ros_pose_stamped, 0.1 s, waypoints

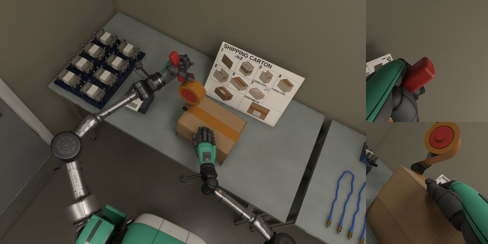R 550 57 975, 57 28 -77, 68 38 63, 4, tips 46 97 88, 17 115 120, 0 117 123, -18 113 119, -33 104 102. L 715 202 1282, 36 -85 39, -93 -29 22, 46, tips -14 22 112, 20 -40 65, 4 -37 65, -9 -32 61, -24 -82 96. Base. Camera 96 20 2122, 41 12 -91, 44 -90 8
right_pose: {position: {x: 0.5503, y: 0.0571, z: 0.9749}, orientation: {x: 0.481, y: 0.809, z: 0.283, w: 0.182}}
right_gripper: {position: 0.0040}
right_thumb: {thumb_x: 0.0465, thumb_y: 0.0972, thumb_z: 0.0877}
right_index: {index_x: 0.0174, index_y: 0.1152, index_z: 0.1198}
right_middle: {middle_x: -0.0001, middle_y: 0.1173, middle_z: 0.1227}
right_ring: {ring_x: -0.0178, ring_y: 0.1129, ring_z: 0.1192}
right_little: {little_x: -0.0326, little_y: 0.1044, little_z: 0.1021}
left_pose: {position: {x: 0.7146, y: 0.2024, z: 1.2824}, orientation: {x: 0.494, y: -0.247, z: 0.634, w: 0.542}}
left_gripper: {position: 0.0462}
left_thumb: {thumb_x: -0.0144, thumb_y: 0.0224, thumb_z: 0.1116}
left_index: {index_x: 0.0205, index_y: -0.0404, index_z: 0.0649}
left_middle: {middle_x: 0.0044, middle_y: -0.0373, middle_z: 0.0650}
left_ring: {ring_x: -0.0085, ring_y: -0.0321, ring_z: 0.0613}
left_little: {little_x: -0.0241, little_y: -0.0816, little_z: 0.0964}
base: {forward: 0.0000, left: 0.0000, turn_left: 0.000}

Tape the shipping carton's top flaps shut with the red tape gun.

right_pose: {position: {x: 0.5515, y: 0.0538, z: 0.9615}, orientation: {x: 0.491, y: 0.811, z: 0.270, w: 0.169}}
right_gripper: {position: 0.0000}
right_thumb: {thumb_x: 0.0457, thumb_y: 0.0971, thumb_z: 0.0884}
right_index: {index_x: 0.0263, index_y: 0.1047, index_z: 0.1242}
right_middle: {middle_x: 0.0092, middle_y: 0.1046, middle_z: 0.1255}
right_ring: {ring_x: -0.0074, ring_y: 0.1045, ring_z: 0.1226}
right_little: {little_x: -0.0321, little_y: 0.1061, little_z: 0.1009}
left_pose: {position: {x: 0.7148, y: 0.2248, z: 1.2774}, orientation: {x: 0.471, y: -0.208, z: 0.644, w: 0.566}}
left_gripper: {position: 0.0472}
left_thumb: {thumb_x: -0.0157, thumb_y: 0.0250, thumb_z: 0.1091}
left_index: {index_x: 0.0203, index_y: -0.0419, index_z: 0.0611}
left_middle: {middle_x: 0.0044, middle_y: -0.0377, middle_z: 0.0640}
left_ring: {ring_x: -0.0085, ring_y: -0.0328, ring_z: 0.0595}
left_little: {little_x: -0.0236, little_y: -0.0809, little_z: 0.0972}
base: {forward: -0.0005, left: -0.0005, turn_left: -0.001}
